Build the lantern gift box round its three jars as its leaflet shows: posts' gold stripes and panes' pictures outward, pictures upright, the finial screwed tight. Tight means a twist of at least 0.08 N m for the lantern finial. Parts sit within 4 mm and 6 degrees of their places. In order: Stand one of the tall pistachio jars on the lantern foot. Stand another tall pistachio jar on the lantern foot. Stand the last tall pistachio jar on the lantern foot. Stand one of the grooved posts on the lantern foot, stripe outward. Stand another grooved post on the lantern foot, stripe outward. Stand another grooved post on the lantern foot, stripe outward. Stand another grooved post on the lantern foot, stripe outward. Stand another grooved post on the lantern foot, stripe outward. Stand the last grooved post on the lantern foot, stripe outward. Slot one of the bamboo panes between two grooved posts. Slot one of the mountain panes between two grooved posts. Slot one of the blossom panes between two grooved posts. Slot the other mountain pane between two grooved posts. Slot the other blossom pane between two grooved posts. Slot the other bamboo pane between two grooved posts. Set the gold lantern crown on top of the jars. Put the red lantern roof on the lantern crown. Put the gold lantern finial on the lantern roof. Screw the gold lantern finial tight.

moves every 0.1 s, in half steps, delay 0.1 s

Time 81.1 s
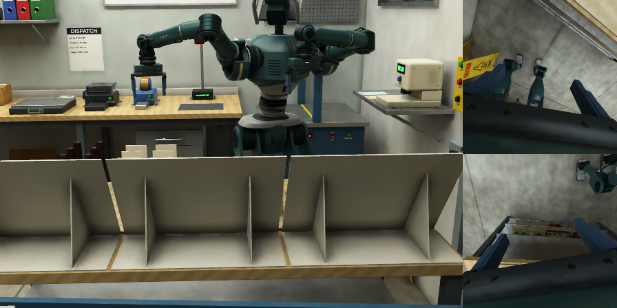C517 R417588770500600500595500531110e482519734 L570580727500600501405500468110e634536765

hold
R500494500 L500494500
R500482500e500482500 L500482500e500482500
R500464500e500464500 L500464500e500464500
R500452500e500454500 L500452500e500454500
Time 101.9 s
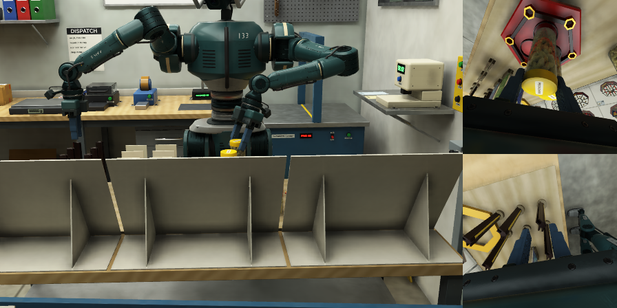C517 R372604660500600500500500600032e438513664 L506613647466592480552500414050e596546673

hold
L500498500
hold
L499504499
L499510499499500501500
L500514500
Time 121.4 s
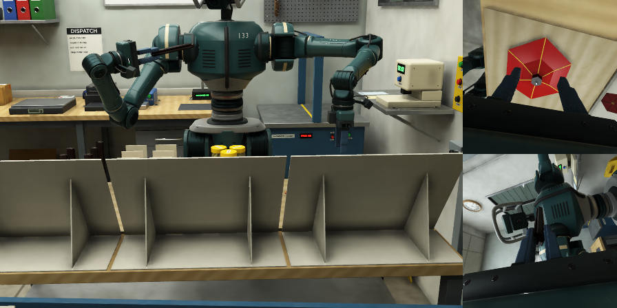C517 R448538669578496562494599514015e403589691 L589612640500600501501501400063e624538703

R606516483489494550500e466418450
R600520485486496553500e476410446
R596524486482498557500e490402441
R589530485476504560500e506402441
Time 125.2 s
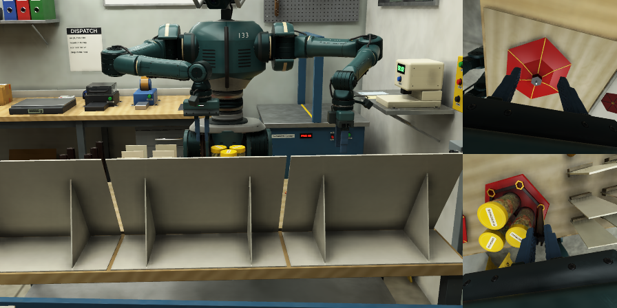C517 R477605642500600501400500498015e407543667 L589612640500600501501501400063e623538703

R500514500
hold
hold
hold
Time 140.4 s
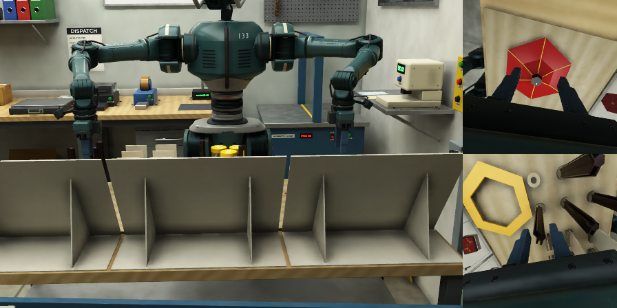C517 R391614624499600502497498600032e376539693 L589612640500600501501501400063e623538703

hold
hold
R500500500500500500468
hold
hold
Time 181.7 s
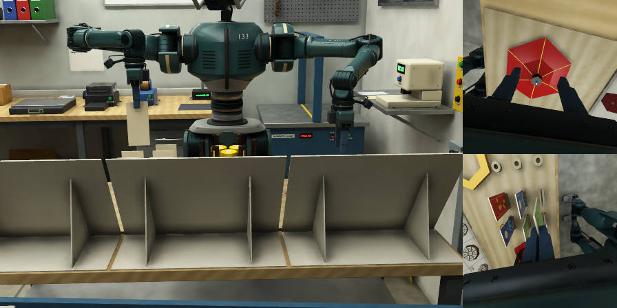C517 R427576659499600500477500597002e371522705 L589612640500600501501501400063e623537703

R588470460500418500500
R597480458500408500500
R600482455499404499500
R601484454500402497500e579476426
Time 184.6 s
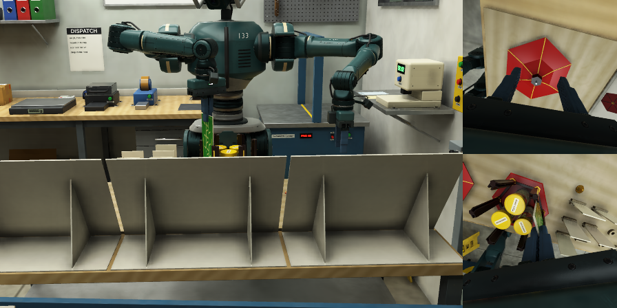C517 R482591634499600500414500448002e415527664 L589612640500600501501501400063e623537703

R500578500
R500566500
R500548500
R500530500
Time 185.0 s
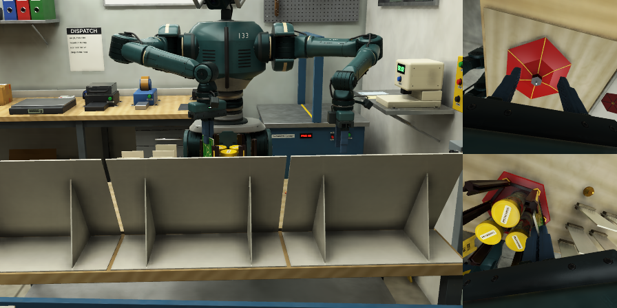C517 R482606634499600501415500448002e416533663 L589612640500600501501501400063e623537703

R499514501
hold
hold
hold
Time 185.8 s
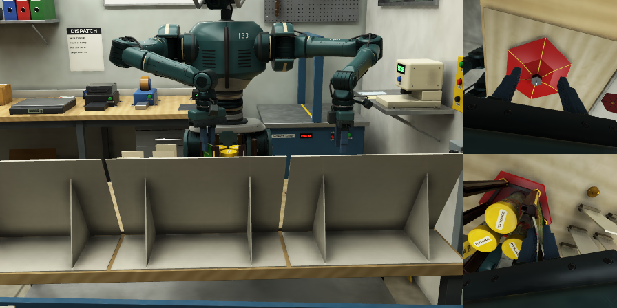C517 R482610634500600501414500449021e416535663 L589612640500600501501501400063e623537703

hold
hold
R500482500
R500450500
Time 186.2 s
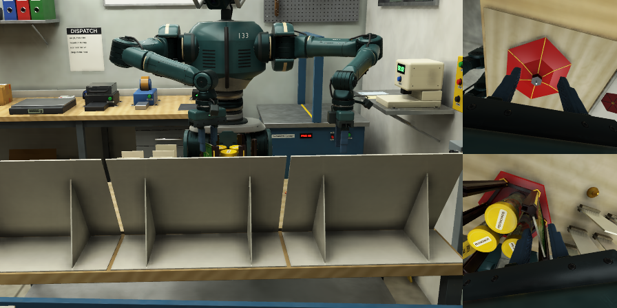C517 R482610634500600500414500448028e416535663 L589612640500600501501501400063e623537703

R493434501500496500500
R483438502500492500500
R457458506500480500500
R423478510500462500500
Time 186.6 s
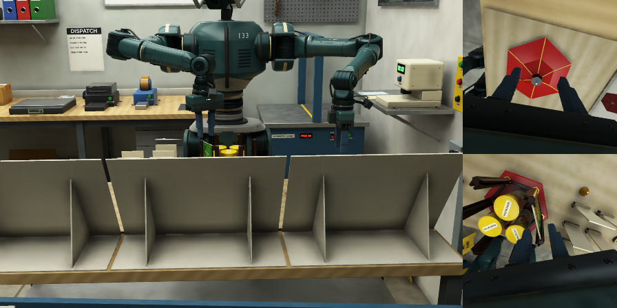C517 R478596635500600500418500442028e411529666 L589612640500600501501501400063e623537703

R396500513500450500500
R380518517500442500500
R376530518501440501500e411510562
R375536516501438501500
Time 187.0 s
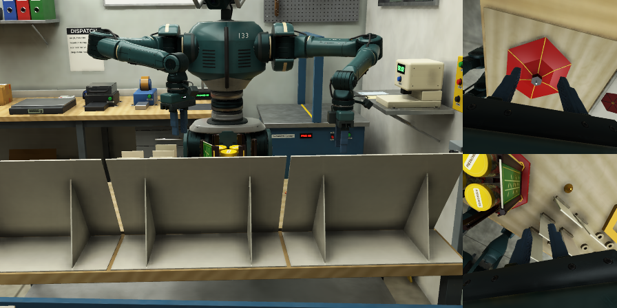C517 R453599638500600500448500414028e391530677 L589612640500600501501501400063e623537703

R377538517501438501500
R377540519501440501500
R392536514500448500500
R416528511500458500500
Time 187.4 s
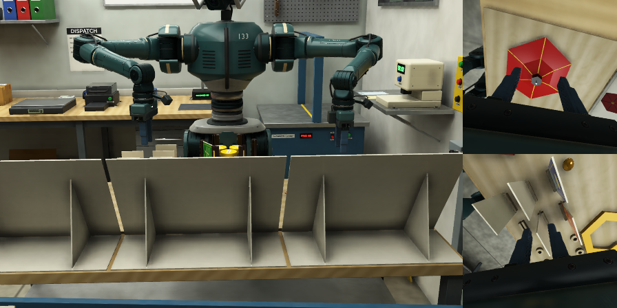C517 R428607642500600501489501401028e376535693 L589612640500600501501501400063e623538703

R447518507501472501500
R479508503
R496502501
hold
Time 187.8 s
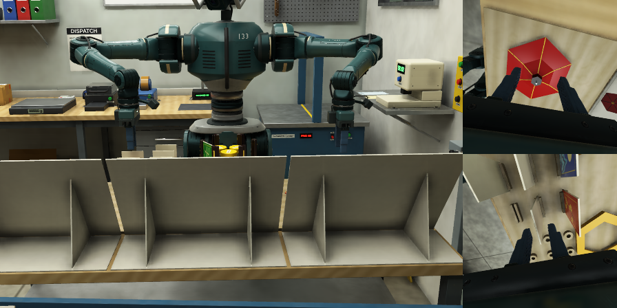C517 R421610643500600501502501400028e373536697 L589612640500600501501501400063e623538703

hold
R499516499499500501500
R499534499499498501500e503500494
R500540500e503508492
R501534499e506510495
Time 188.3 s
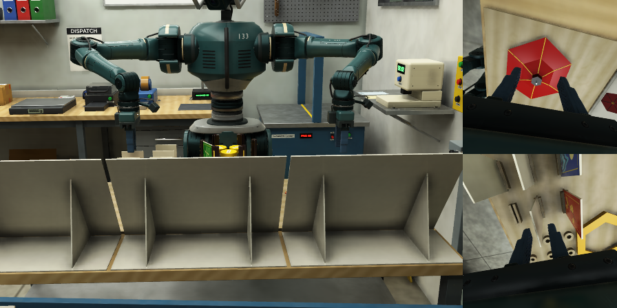C517 R421613643499600501502501400028e374537697 L589612640500600501501501400063e623537703

R500522500e502506496
hold
R500500500
hold
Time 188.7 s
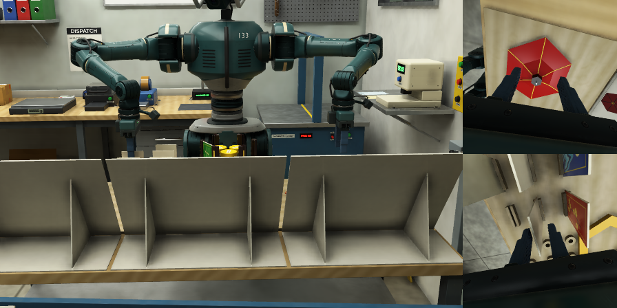C517 R421618643499600501502501400028e374538696 L589612640500600501501501400063e623537703

R500500500500500500472
hold
hold
hold
hold
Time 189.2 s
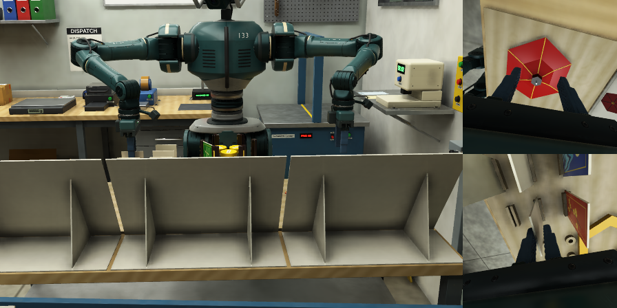C517 R421618643499600501502501400005e374538696 L589612640500600501501501400063e623537703

hold
R500494500
R500470500
R500438500
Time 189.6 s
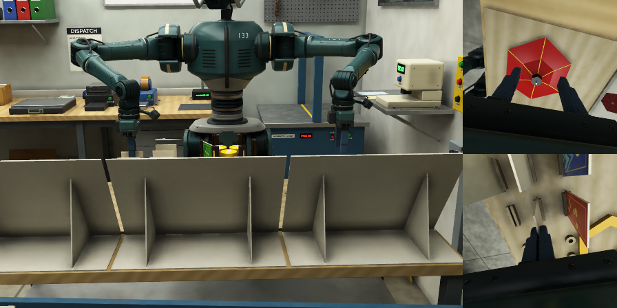C517 R421618643499600501502501400002e374538696 L589612640500600501501501400063e623537703

R501408499
R501390499
R506382500500504500500
R513384499501510501500e506460497
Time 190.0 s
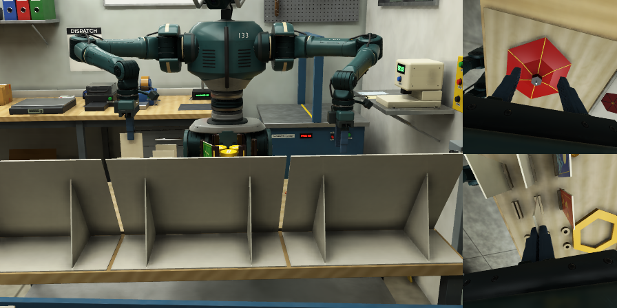C517 R421599643499600500502500400002e373533699 L589612640500600501501501400063e623537703

R530396497501520501500e518456481
R548412494500530500500
R568438492500542500500
R585460493501554499500
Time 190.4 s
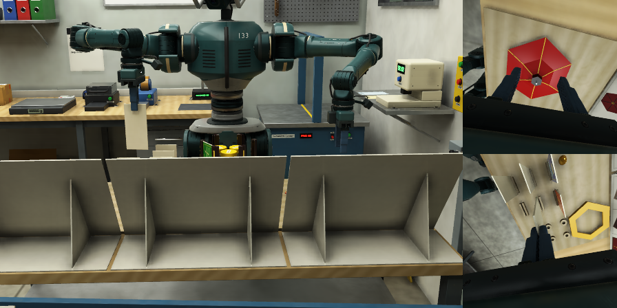C517 R427577642499600500488500401002e376525696 L589612640500600501501501400063e623537703

R602474491501566499500
R614480489500572500500e570466437
R619482489499574499500e578464440
R621482490499578499500e588462445
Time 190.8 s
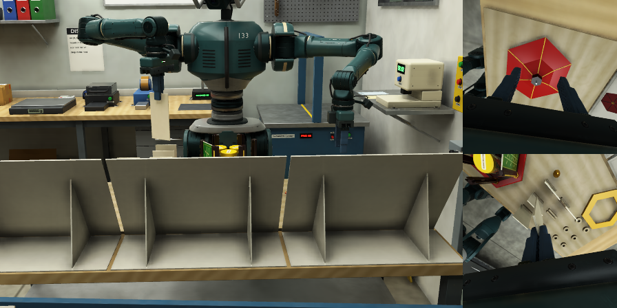C517 R451569640499600501439500421002e392516680 L589612640500600501501501400063e623537703

R619484492499578499500
R619484492500578500500
R618484490500578500500
R618486490499576499500
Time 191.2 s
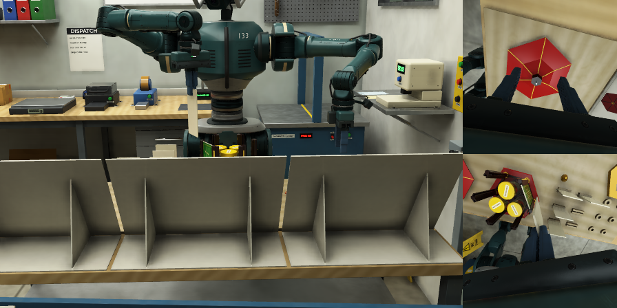C517 R477566637499600501406499467002e414509670 L589612640500600501501501400063e623537703

R617490492499574499500
R612494490500572500500
R604504490500568500500
R594512493499562499500
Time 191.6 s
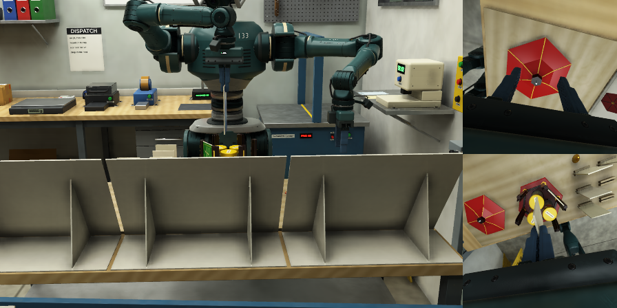C517 R502564635499600501402499521002e437507666 L589612640500600501501501400063e623537703

R565524495499544499500
R537530496500526500500
R514522498
R504508499
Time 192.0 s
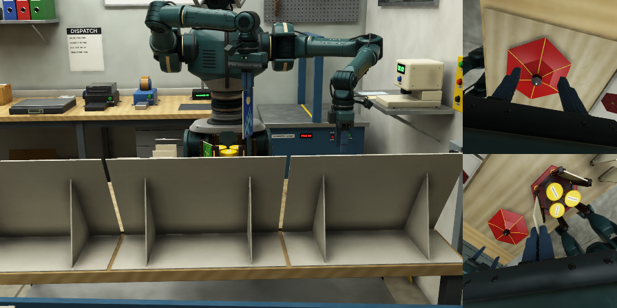C517 R514569634499600501412499548002e447509665 L589612640500600501501501400063e623537703

R500500500499500499500
hold
hold
R497506500
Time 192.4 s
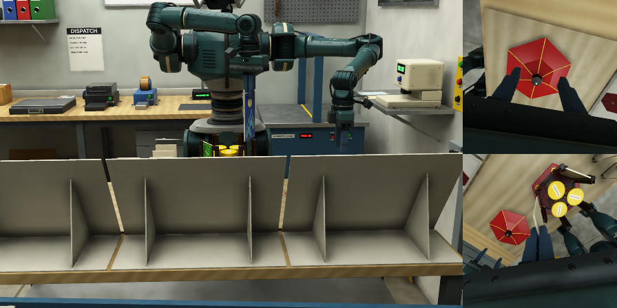C517 R515569634500600500412499548002e447509665 L589612640500600501501501400063e623537703

R496512498500502500500
R497518500
R500518500
R500512500e503500500
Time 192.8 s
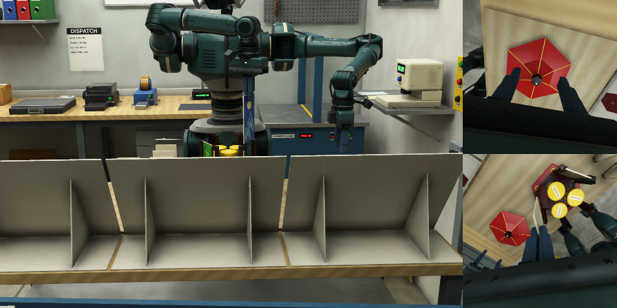C517 R514572634500600500413500549002e446510665 L589612640500600501501501400063e623537703

Re501496501
hold
R500500500
R500506500
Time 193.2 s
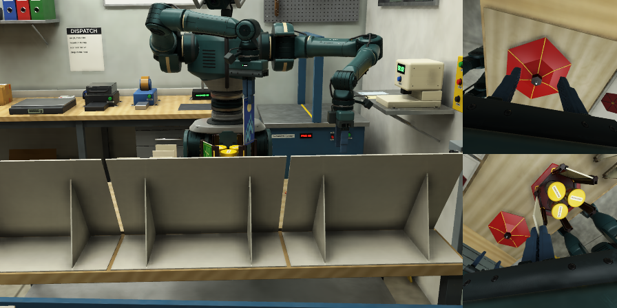C517 R514573634500600500413499549002e447510665 L589612640500600501501501400063e623537703

R500530500
R500558500
R500578500
R500586500
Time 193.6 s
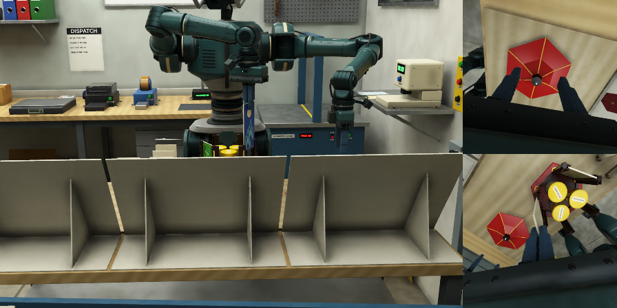C517 R514579634499600500413499549002e447513664 L589612640500600501501501400063e623537703

R500588500
R500586500
R500578500
R500566500
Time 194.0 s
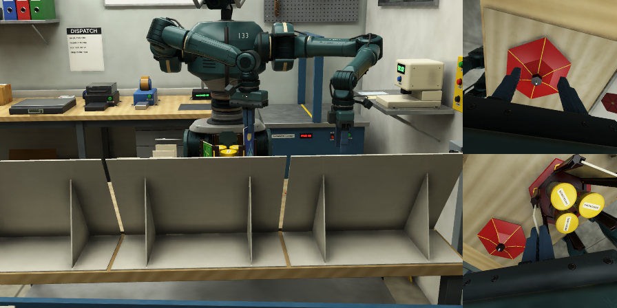C517 R514598634500600501413499549002e448522661 L589612640500600501501501400063e623537703

R500548500
R499532501
R500514500
hold
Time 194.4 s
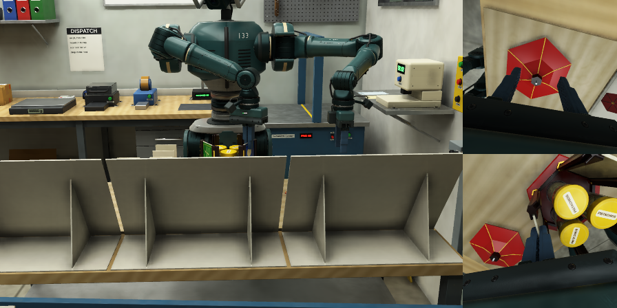C517 R514609634500600500413499549002e449528661 L589612640500600501501501400063e623537703

hold
R500504500500500500526
hold
hold
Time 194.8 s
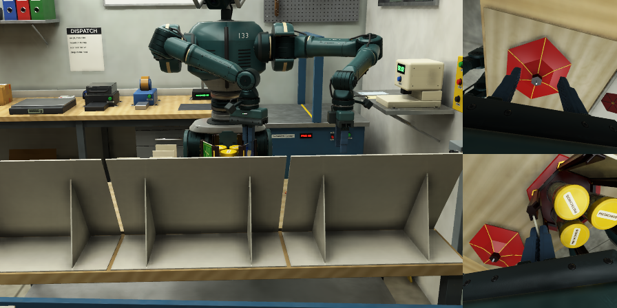C517 R514610634500600500413499549013e449528660 L589612640500600501501501400063e623537703

hold
hold
hold
R500494500
R500470500
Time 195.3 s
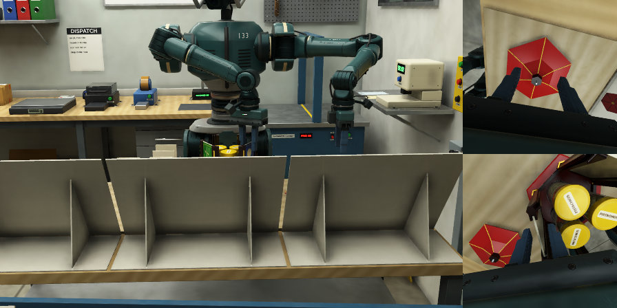C517 R514610634500600500413499549028e449528661 L589612640500600501501501400063e623537703

R499444499
R492436500500502500500
R480444499501506501500
R454460493500516500500
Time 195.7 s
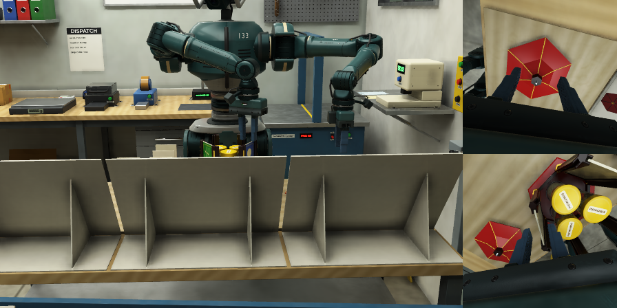C517 R513599634500600500413500550028e446521661 L589612640500600501501501400063e623537703

R425476489500524500500
R399490486500532500500e416474509
R389504487500536500500e410480514
R383514487501538501500
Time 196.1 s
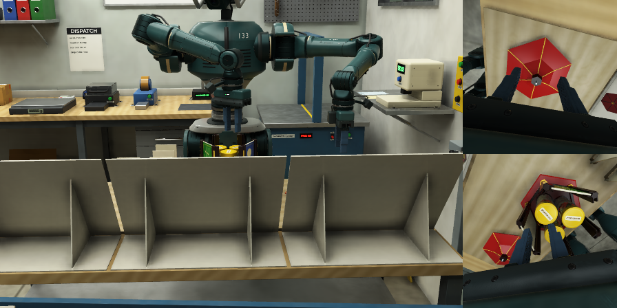C517 R499594632500600500422500563028e434517662 L589612640500600501501501400063e623537703

R383520487501538501500
R383522487501538501500
R382524486500536500500
R383526487500536500500
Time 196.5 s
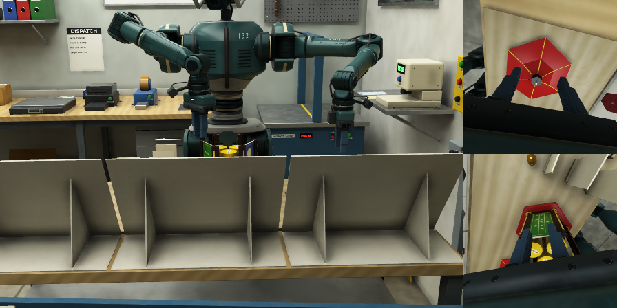C517 R473598630499600500444499583028e414516667 L589612640500600501501501400063e623537703

R382526486500538500500
R385524486501538501500
R385524486501536501500e433530536
R386524487501536501500e440526538
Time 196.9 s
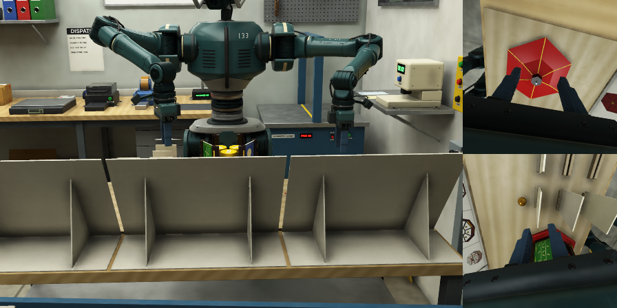C517 R445604627500600501472499596028e394521677 L589612640500600501501501400063e623537703

R390524489499534501500e449520539
R413518490499528501500e459526532
R437514493500522500500e471528521
R466508495
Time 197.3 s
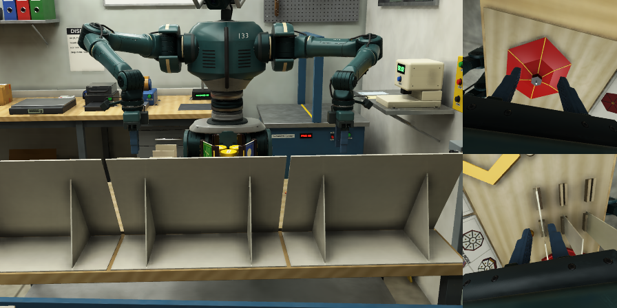C517 R424609625500600501495499600028e385527683 L589612640500600501501501400063e623537703

hold
hold
hold
hold
